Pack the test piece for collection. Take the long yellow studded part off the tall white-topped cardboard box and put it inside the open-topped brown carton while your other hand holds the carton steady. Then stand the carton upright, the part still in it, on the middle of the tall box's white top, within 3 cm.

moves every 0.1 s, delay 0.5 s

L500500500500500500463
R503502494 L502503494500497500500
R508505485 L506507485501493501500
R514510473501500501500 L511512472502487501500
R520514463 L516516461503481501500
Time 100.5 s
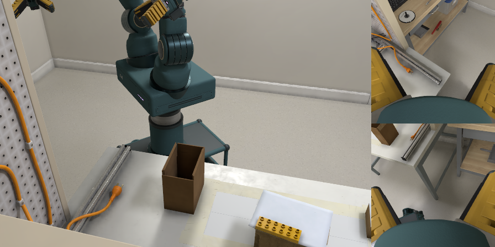C535 R364604573527546416404507473087e413553664 L468585493420550468473517595087e485549590

R524515458501501501500 L518519456503478502500e495496476
R527516456 L519520455503476502500
R528515456501501501500 L520521455503476502500
R529515457501501501500 L522521456502476501500
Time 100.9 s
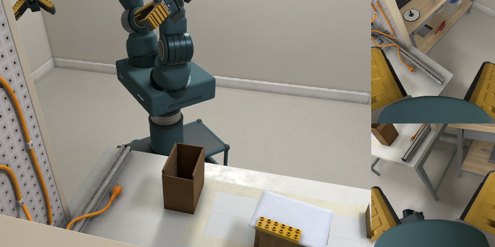C535 R366606569527547416404507473087e412553663 L469586489421550463466516593076e485548588

R530514459501501501500 L523521457502476501500
R531514459501501501500 L523521458503476502500e504500471
R532514460 L523521459503476502500e505501470
R533514460501501501500 L524521460503476501500e508502470
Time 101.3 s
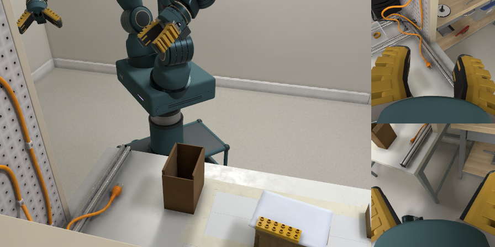C535 R376612551526548416404506474087e409554656 L477594471435550443439511579052e485547578

R534513462 L525521462503476501500
R535512463500500501500 L525521464502477502500
R536513464500500501500 L525521465502477502500
R538514464501501501500 L525522465503476501500
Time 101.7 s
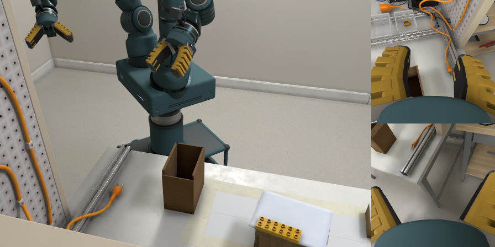C535 R388618536524550417403505475087e405555646 L485602456453551428419506558052e487546566

R538514466501501501500 L525521467503476501500
R540514467501500501500e479525467 L525520468503476502500
R539514468501501501500e470534466 L524521470503477502500
R539512469e476535464 L523521470503477501500
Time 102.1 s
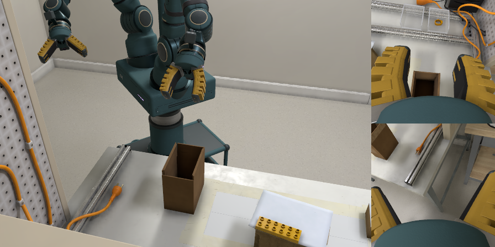C535 R402623519523551417403504475087e402558633 L495611439477554419404502529052e492548553

R540512470500501501500e490530462 L524521471503477501500
R542512471500500501500e503523460 L524520473502477502500
R543514472501500501500e511521459 L524522474503476502500
R544515473e517519460 L522522474503477501500
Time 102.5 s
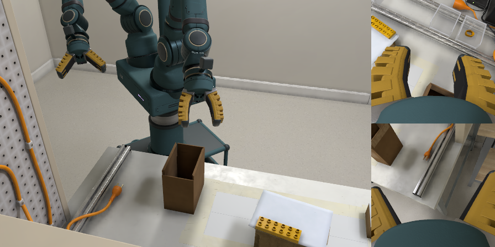C535 R421631503522553418403503476087e397565619 L508622424507558419400499491052e500552539

R544516475501501501500e521518461 L521523476503477501500
R544516477e524517464 L520521478502477501500
R545516478501501501500e528517465 L519521478503477502500
R545517478 L519522478503477502500
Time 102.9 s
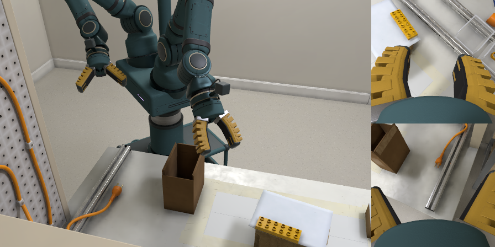C535 R438636491521554419403502477087e392577603 L518631412531562428409497459052e508560524

R541515481 L517521481502480501500
R534513485500500501500 L513517486502483501500
R524509489 L509511490501488500500
R516506493 L506507493501492500500
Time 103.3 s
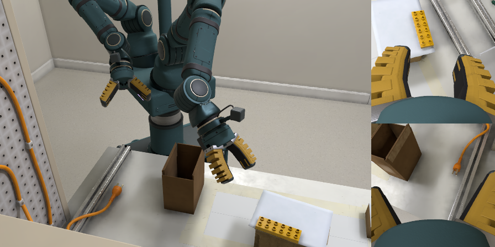C535 R457643480519556419403501478087e401585586 L527640402551566445428498431052e513574508

R509504497501501500500 L503504496501495500500
hold
R500500500500500500500 L501500500
R499499500
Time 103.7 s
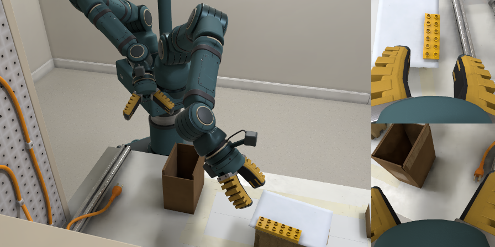C535 R473649473518557420402500478087e413591574 L533648395562569463450499414052e513590494

hold
L504507498
L511518495
L515527493
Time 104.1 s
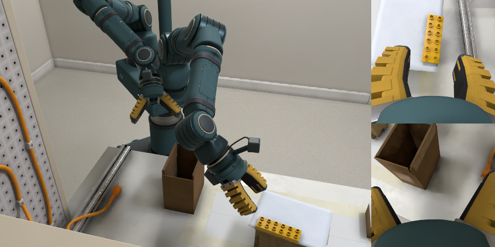C535 R476650471517558420402500479087e417593572 L534650393564570468455500411052e511596490

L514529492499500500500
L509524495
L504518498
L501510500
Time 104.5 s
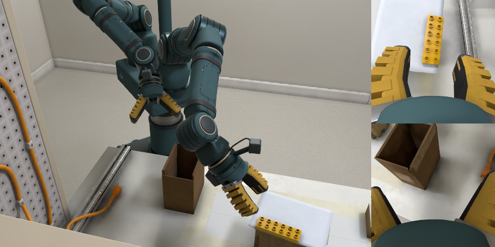C535 R476650471518557420402500479087e417593572 L536651393564570468455500411052e511596490

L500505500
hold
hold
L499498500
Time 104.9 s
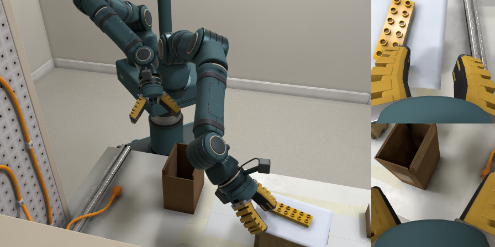C535 R476650471517558420402500479087e417593572 L541662390564569468455500411052e513604487

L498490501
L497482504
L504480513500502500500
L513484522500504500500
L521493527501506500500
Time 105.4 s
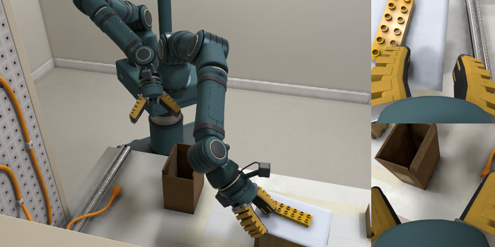C535 R476650471518557420402500479087e417593572 L541664390564569468455500411052e513605487

L522502526501506500500
L517512516500504501500
L509518506
L504519500
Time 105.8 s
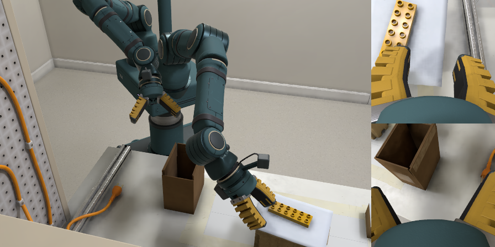C535 R476650471518558420402500479087e417593572 L541658393564569467454500411052e514599489

L502513499
L501507499
hold
L500500500
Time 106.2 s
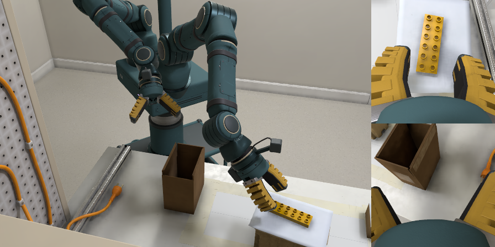C535 R476650471518557420402500479087e417593572 L549658402561569462447500415052e519589497

hold
L500500500500500500460
L500500500500500500460
L500500500500500500460
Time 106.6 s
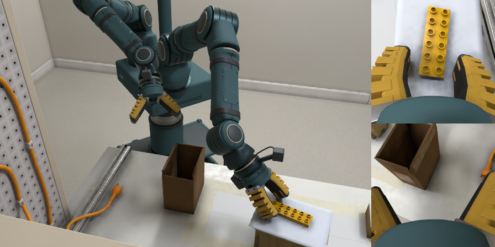C535 R476650471518558420402500479087e417593572 L550664402561570462447500415052e520592496

hold
L500500500500500500468
hold
L500499500
L499488501501500501500
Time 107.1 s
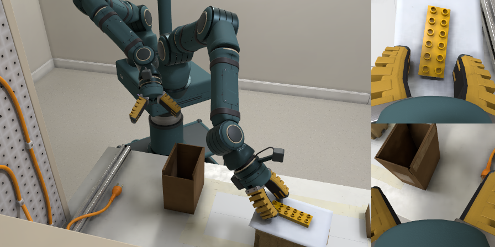C535 R476650471517557420402500479087e417593572 L550664402561570462447500415050e520592496

L496473503502499503500
L489457508503498507500
R501500500 L481450513505497512500
R508502497500504500500 L472458520508495517500
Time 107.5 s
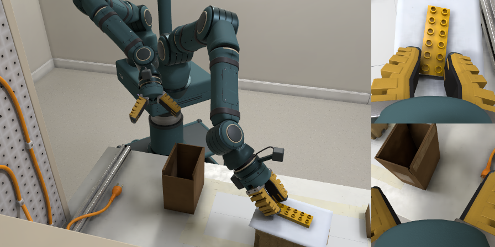C535 R476650471518557420402500479087e417593572 L550664402561570462447500415027e520592496

R517504494500508500500 L465469525510494522500
R527506491500513500500 L461479527511494524500
R532507489500516500500 L460482527512494525500
R535508488500517500500 L460485528512493525500
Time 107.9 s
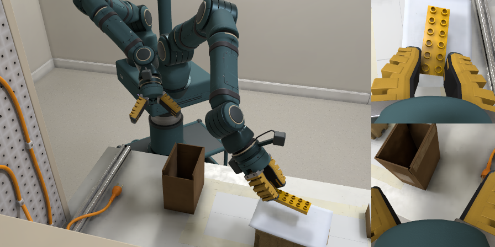C535 R476650471518557420402500479087e417593572 L547651405557575465449499414027e519586500

R533508487499517501500 L461488527511493524500
R531512484499517501500 L461491528511493524500e506495509
R527517480500516500500 L461492527511494524500e511498509
R515520480500511500500 L468495523510495521500e514501507
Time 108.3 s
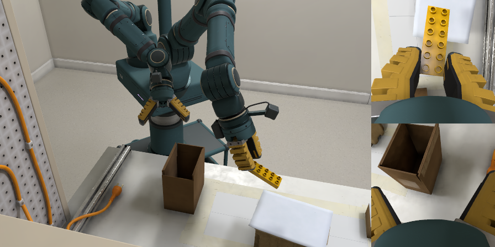C535 R484652468507558419400500492087e425595568 L532639415533592480457496410027e518577507

R504520482500507500500 L474497518508496517500e513502505
R498516486499504500500 L480499514506497512500e510503503
R498511491499502500500 L487500509504497508500e507503502
R499505495 L494500504e505502501
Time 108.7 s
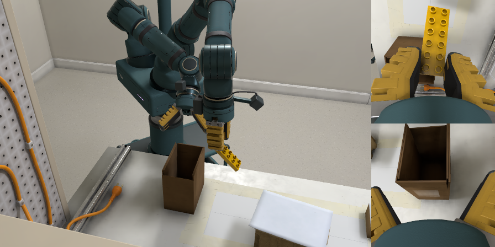C535 R497656462486557419401500517087e446603562 L515634427501600496467497406027e519573511

Le502501500
hold
hold
R500500500500500500479 L494504505
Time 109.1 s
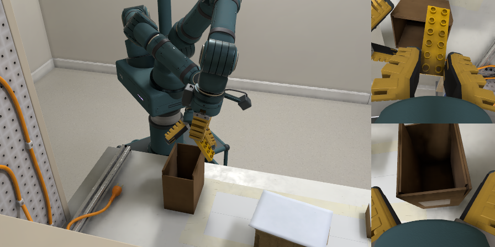C535 R500664455479557421403500526087e459616559 L505632433479598506473500404027e524573514

L487507511500500501500
L481510515
L479514516500501500500e499493507
L484526512
L491537507
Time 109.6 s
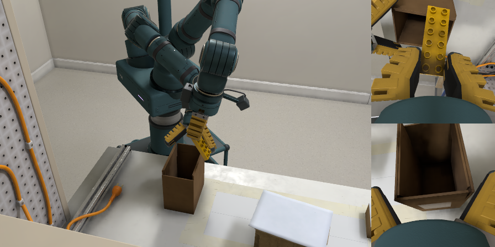C535 R499665454479557421403500526087e460618559 L504632434477597506474500403027e525574514

L496545503
L498547501
L500547501
L500545500
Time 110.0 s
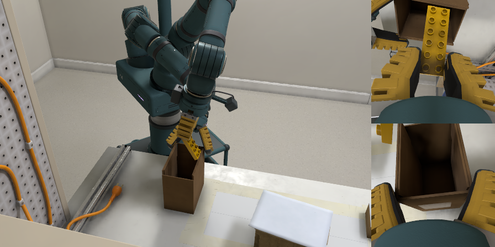C535 R499665454478557421404500526076e460618559 L498636439476597506474500404027e523570517

L500539500
L500533500
L500524500
L500515500
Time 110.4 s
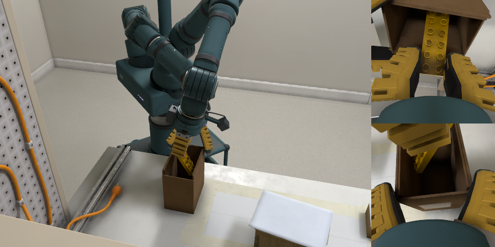C535 R499665454479557421403500526076e460618559 L495654442477597507473500404027e527575514

L500507501
hold
hold
hold
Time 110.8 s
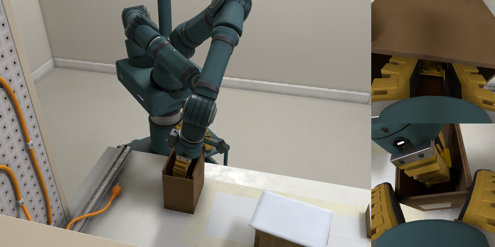C535 R499665454479557421403500526076e460618559 L495671442477597507473500404027e530583508

L500500500500500500519
hold
hold
hold
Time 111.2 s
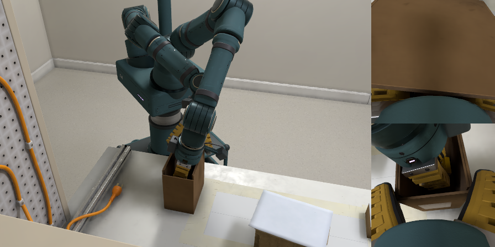C535 R499665454479557421403500526076e460618559 L495675442477597506473500404027e530585507

hold
hold
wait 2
R500500500500500500514 L500492500
L500482500
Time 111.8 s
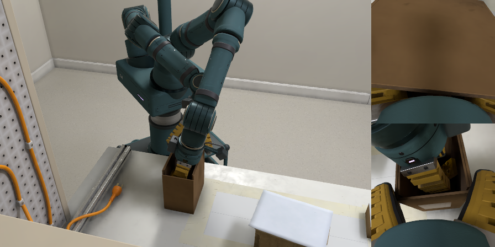C535 R499665454479557421403500526076e460618559 L495675442477597506473500404040e530585507

L500471499e498488510
L500464500
L501460500500500499500
R500499502 L501462501500500497500
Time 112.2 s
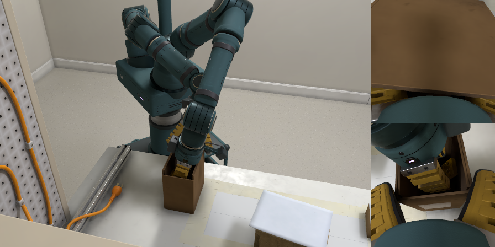C535 R499665454479557421403500526076e460618559 L495675442477597506473500404039e530585507

R503496512 L501473505498500492500
R504493523500499500500 L503486508497500488500
R497488533500495500500 L503495509496500486500
R487485539500491500500 L503498509496500486500
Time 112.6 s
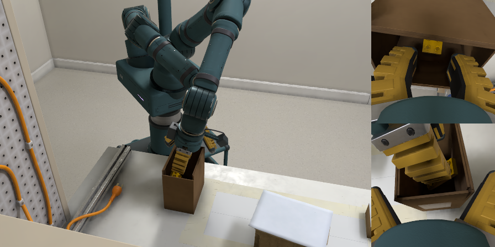C535 R499665454479557421403500526087e460618559 L495665442477597506473500404039e529580511

R473484539500486500500 L502500509496500485500
R462485537501482500500 L503501509496500485500
R453485536501479500500 L503502510496500484500
R450485535501479500500 L503502510495500484500
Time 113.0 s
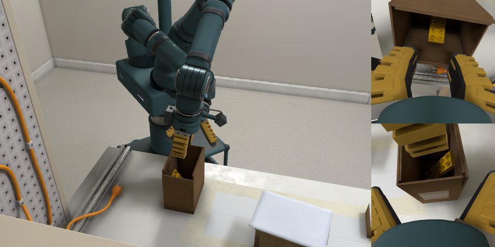C535 R500663461480557420403500525087e457613560 L496653444489599503473500404039e522571516

R450485534501482500500 L503501510495500484500
R451485533501485500500 L504501510496500484500
R449484532501487500500 L504502510496500483500
R449484531500489500500 L502502510496501484500
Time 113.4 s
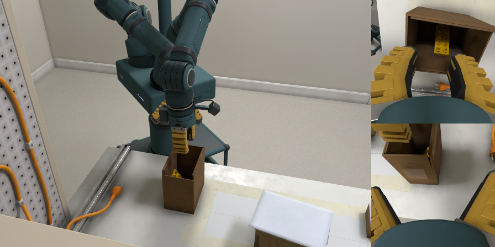C535 R488656477497557418400500503087e436595567 L497653448511599497473500404039e515565520

R448484531500490500500 L503501509496501486500
R450485531500490500500 L502500507496500488500
R454487528501491500500 L502501505497500491500
R461489523501492500500 L501501503498500494500
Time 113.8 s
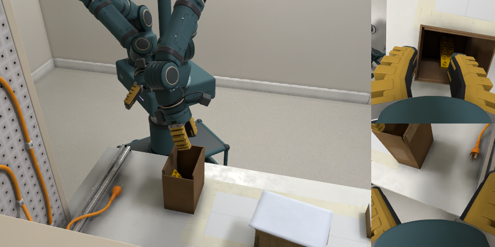C535 R467650492517557420402500479087e409583582 L499653452534594491473500404039e510562522

R472491517500494500500 L501501502499500497500
R481494511500496500500
R488497506
hold
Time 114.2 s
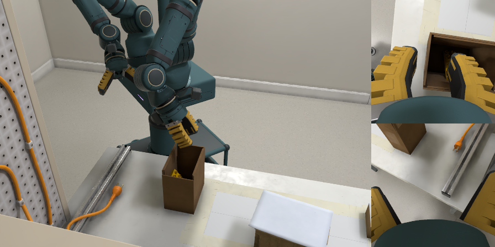C535 R446643505528557423406500465087e394575603 L499654455551584485473500404039e508562521

hold
hold
L500501500
L501509500
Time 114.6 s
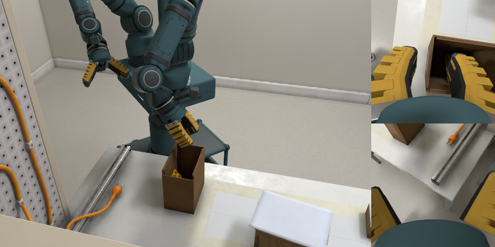C535 R435640511534557425409500458087e392570615 L500654456555582484473500404039e508562521

L502518500
L503526499501499499500e511516482
L504529500e512519479
L504524500
L502516500
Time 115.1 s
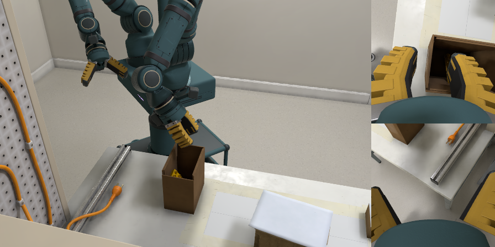C535 R434640511534557426409500458087e392569616 L500654456555582484473500404039e508562521

L500507500
hold
hold
hold
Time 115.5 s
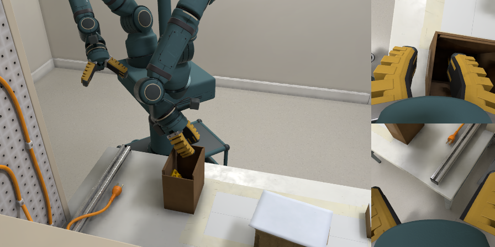C535 R434640511534557426409500458087e392569616 L501664456556582486474501404039e512568514

L500500500500500500461
hold
hold
hold
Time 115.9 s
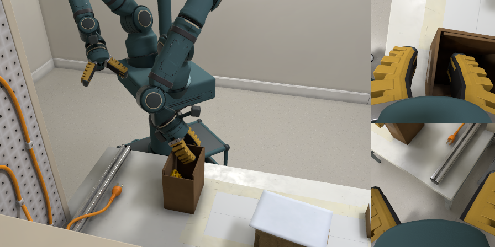C535 R434640511534557426409500458087e392569616 L501668456556582485473501404039e513571511

hold
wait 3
L502495499
L506485496
L512474491
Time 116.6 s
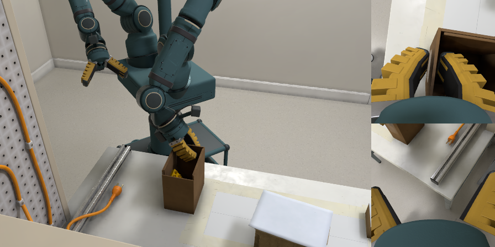C535 R434640511534557426409500458087e392569616 L501668456556582485473501404002e513571511

L519466486499501500500
L526462481
L531463477500502500500
L532466475500503500500
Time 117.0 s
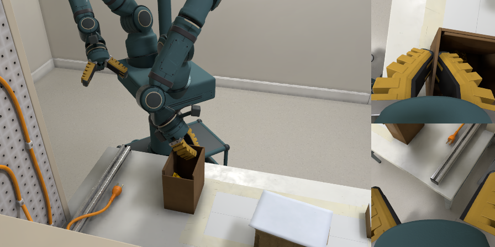C535 R434640511534557426409500458087e392569616 L502667456556582485473501404000e513570512

R500500500 L533468475
L535470474500502500500
L537474473500503500500e511506497
L538480472499503499500e515510493
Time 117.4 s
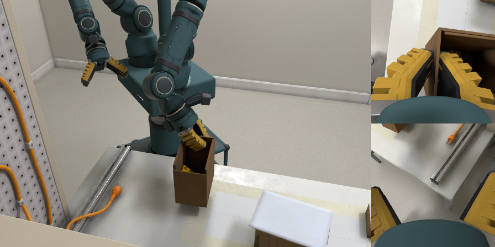C535 R434640511534557426409500458087e392569616 L508656452555582484473500404000e511564519

L541484470499503499500e518514489
L540489470499503500500
L541494469499503500500
L542498469499503499500
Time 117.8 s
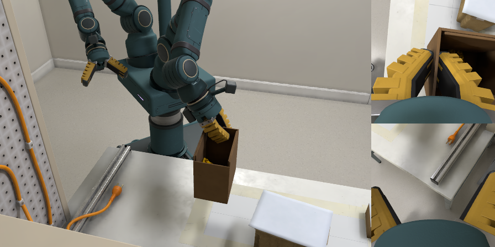C535 R434640511534557426409500458087e392569616 L523640440554582483469501405000e511562522

L542501468500503499500
L538502471500503500500
L532502475499502500500
L525501481499502499500
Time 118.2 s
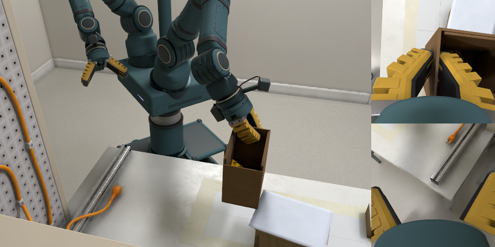C535 R434640511534557426409500458087e392569616 L540633427554582481465501406000e518568517

L517501486
L510501491
hold
L500500499
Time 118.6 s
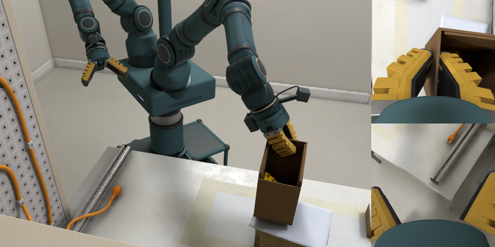C535 R434640511534557426409500458087e392569616 L558633415553582479462501408000e526580508

hold
hold
hold
L499506500498502501500
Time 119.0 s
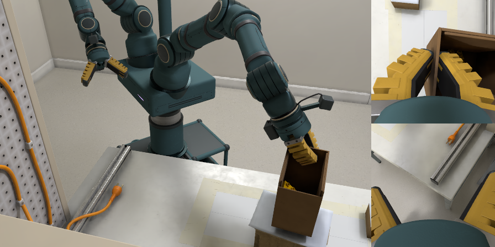C535 R434640511534557426409500458087e392569616 L566633408553582478460501408000e529588503

L498511500496503502500
L498512501496503502500
L498510501497502502500
L499508500498501501500
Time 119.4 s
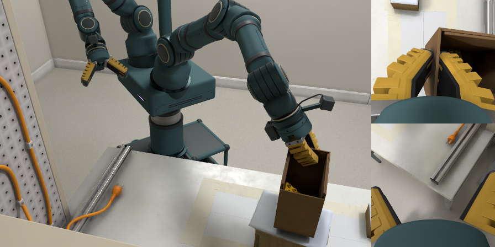C535 R434640511534557426409500458087e392569616 L566633408553582477460501408000e529589503

L500506500
hold
hold
hold
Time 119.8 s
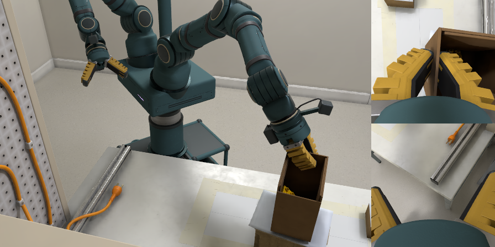C535 R434640511534557426409500458087e392569616 L566637408551582473457496410000e530587505

L500501500500500500531
hold
hold
hold
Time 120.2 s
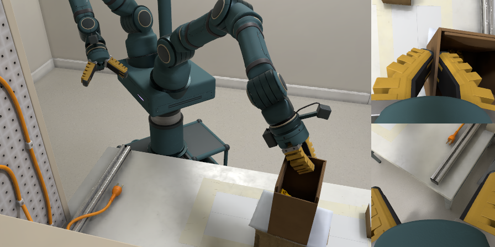C535 R434640511534557426409500458087e392569616 L565639408550582471456494410000e531587505

hold
hold
L499494500
L497484501
L495472504
